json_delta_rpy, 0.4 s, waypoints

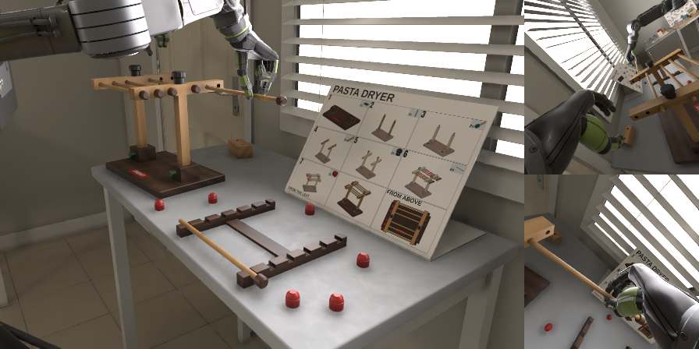R 600 -146 260, -1 2 -100, 92 39 0, 6, tips 15 40 124, 22 61 126, 4 60 125, -10 40 66, -22 39 60. L 472 355 337, 24 -35 -91, -52 75 -42, 46, tips 15 -16 124, 23 -77 125, 6 -77 125, -10 -40 66, -21 -39 59. Base. Camera 257 -1054 401, 35 88 -33, 93 -37 0

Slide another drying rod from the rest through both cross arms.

{"right": {"position": {"x": -31.6, "y": 89.9, "z": 2.0}, "rotation": {"roll": 0.1, "pitch": 0.1, "yaw": 0.4}, "grip": 0.00, "thumb": {"thumb_x": 0.1, "thumb_y": 8.3, "thumb_z": -2.8}, "index": {"index_x": -0.2, "index_y": -2.4, "index_z": -0.9}, "middle": {"middle_x": 0.4, "middle_y": -4.2, "middle_z": -1.9}, "little": {"little_x": 0.5, "little_y": 0.2, "little_z": 0.0}}, "left": {"rotation": {"roll": 0.1, "pitch": -0.1, "yaw": 0.0}, "thumb": {"thumb_x": 0.0, "thumb_y": -0.6, "thumb_z": 0.0}, "index": {"index_x": 0.0, "index_y": -0.1, "index_z": 0.0}, "middle": {"middle_x": 0.0, "middle_y": 0.6, "middle_z": 0.0}, "ring": {"ring_x": 0.0, "ring_y": 0.1, "ring_z": 0.0}, "little": {"little_x": 0.5, "little_y": -0.1, "little_z": -0.8}}, "base": {"forward": 0.1, "left": -0.1, "turn_left": 0.0}}
